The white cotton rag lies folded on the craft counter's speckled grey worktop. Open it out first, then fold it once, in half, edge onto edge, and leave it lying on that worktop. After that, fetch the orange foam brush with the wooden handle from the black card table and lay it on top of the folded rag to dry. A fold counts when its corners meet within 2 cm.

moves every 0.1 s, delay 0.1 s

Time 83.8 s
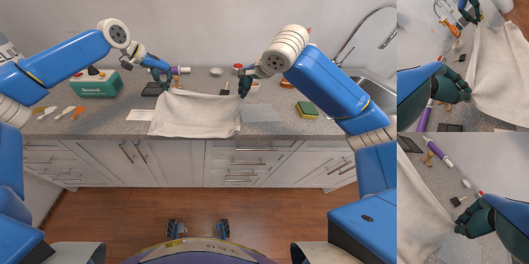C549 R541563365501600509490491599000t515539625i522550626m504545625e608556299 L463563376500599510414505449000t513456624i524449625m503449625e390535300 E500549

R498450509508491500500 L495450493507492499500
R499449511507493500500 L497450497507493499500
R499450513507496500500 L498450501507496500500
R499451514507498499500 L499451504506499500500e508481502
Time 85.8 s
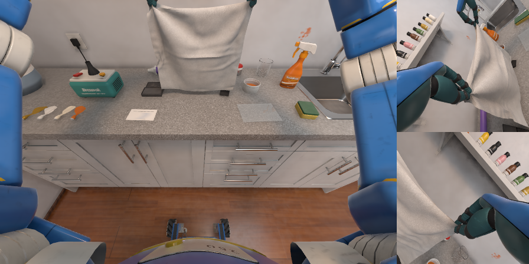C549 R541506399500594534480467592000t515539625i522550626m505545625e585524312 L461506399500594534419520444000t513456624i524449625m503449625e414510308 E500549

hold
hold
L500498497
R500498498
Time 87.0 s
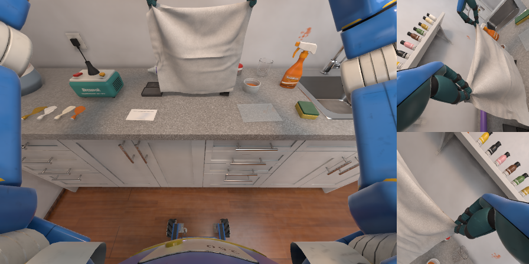C549 R541505399500594534480467592000t515539625i522550626m505545625e585524312 L461505398500594534419520444000t513456624i524449625m503449625e414509308 E500549

hold
hold
hold
hold
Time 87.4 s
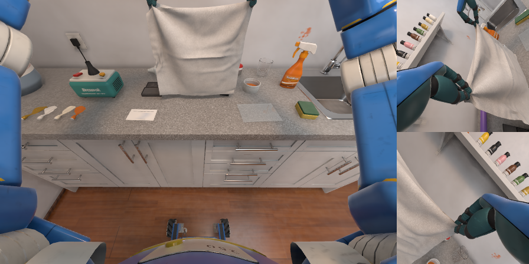C549 R541505399500594534480467592000t515539625i522550626m505545625e585524312 L461505398500594534419520444000t513456624i524449625m503449625e414509308 E500549

hold
hold
hold
hold
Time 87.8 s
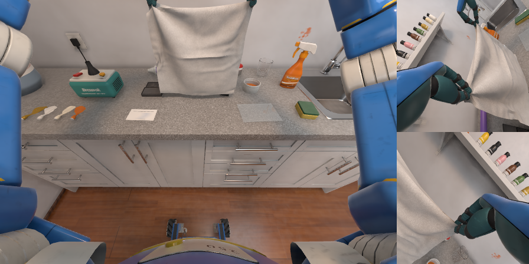C549 R541505399500594534480467592000t515539625i522550626m505545625e585524312 L461505398500594534419520444000t513456624i524449625m503449625e414509308 E500549

hold
hold
hold
hold
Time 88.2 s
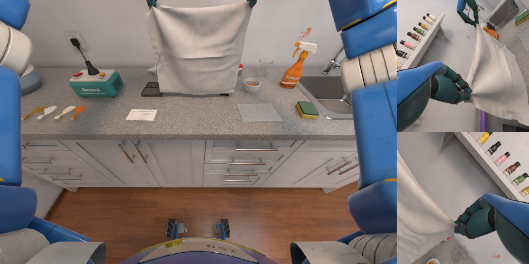C549 R541505399500594534480467592000t515539625i522550626m505545625e585524312 L461505398500594534419520444000t513456624i524449625m503449625e414509308 E500549

hold
hold
hold
hold
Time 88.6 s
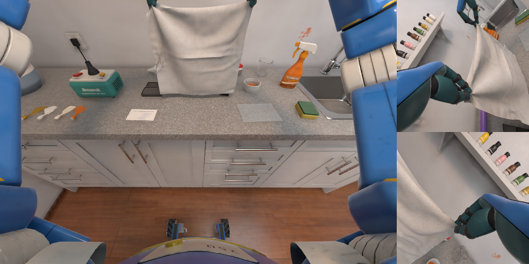C549 R541505399500594534480467592000t515539625i522550626m505545625e585524312 L461505398500594534419520444000t513456624i524449625m503449625e414509308 E500549

hold
hold
hold
hold
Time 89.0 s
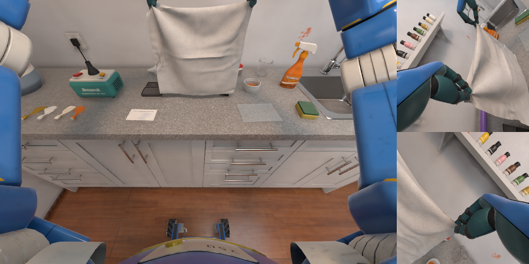C549 R541505399500594534480467592000t515539625i522550626m505545625e585524312 L461505398500594534419520444000t513456624i524449625m503449625e414509308 E500549

hold
hold
hold
R501506495 L500507495500501500500
R501515490 L501515491
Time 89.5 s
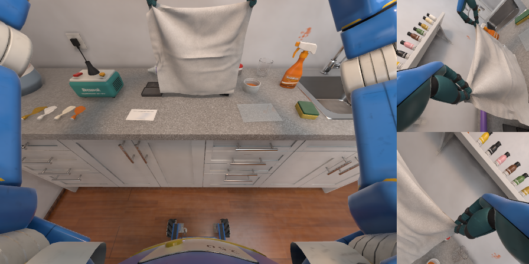C549 R541506399500594534480467592000t515539625i522550626m505545625e585525312 L461505398500594534419520444000t513456624i524449625m503449625e413510308 E500549

R501523480498500499500 L501523482
R501526472497500499500e522518492 L501526473499501500500e467516487
R500527465496500500500e523517490 L500528465498501500500
R500527463495500500500 L500528462497500500500
